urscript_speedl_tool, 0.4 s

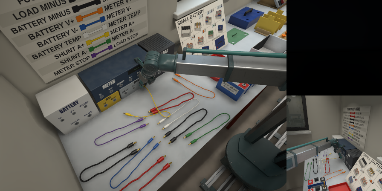R -40 652 577, -23 93 28, 79 1 62, 18. Base. Camera 700, -5 80 60, 100 6 0

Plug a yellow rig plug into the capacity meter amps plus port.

speedl(in_tool([-0.003, 0.001, -0.039, 0.00, 0.00, 0.00]), a=5)
rq_move(194)
set_base([0.000, 0.000, 0.000])
